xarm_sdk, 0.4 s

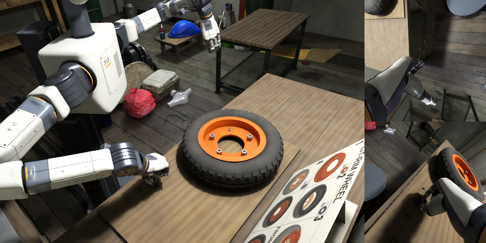R 328 -308 29, 0 0 -100, 46 89 0, 4, tips 15 32 124, 16 59 125, 6 44 69, -9 40 61, -21 39 56. L 461 408 226, 4 73 -69, -27 67 69, 96, tips 15 12 123, 21 -105 124, 4 -106 125, -13 -107 121, -28 -104 103. Base. Camera 543 -835 700, -15 77 -62, 99 14 -7
right.set_servo_cartesian([328.1, -308.0, 29.2, -179.9, 0.1, 152.9])
right.set_gripper_position(39)
right.move_thumb(15.1, 32.3, 124.2)
right.move_index(15.7, 59.1, 125.0)
right.move_middle(6.3, 44.3, 69.2)
right.move_ring(-9.4, 40.1, 61.1)
right.move_little(-20.5, 39.3, 55.7)
left.set_servo_cartesian([460.8, 407.6, 225.9, 134.6, 12.6, -170.8])
left.set_gripper_position(850)
left.move_thumb(14.9, 11.9, 122.7)
left.move_index(21.1, -105.5, 124.1)
left.move_middle(3.7, -106.2, 125.1)
left.move_ring(-12.5, -107.1, 121.2)
left.move_little(-28.4, -103.9, 102.6)
base.move(0.0, 0.0, 0.0)

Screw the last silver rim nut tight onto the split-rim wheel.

right.set_servo_cartesian([332.5, -304.5, 77.7, -179.9, 0.1, 152.9])
right.set_gripper_position(0)
right.move_thumb(16.3, 45.2, 120.4)
right.move_index(17.7, 46.5, 120.6)
right.move_middle(6.3, 44.3, 65.3)
right.move_ring(-10.4, 40.2, 57.3)
right.move_little(-20.5, 39.8, 52.7)
left.move_thumb(14.9, 12.0, 122.7)
left.move_index(21.1, -105.7, 124.0)
left.move_middle(3.8, -105.6, 125.1)
left.move_little(-28.4, -104.0, 102.5)
base.move(-0.1, 0.1, 0.0)
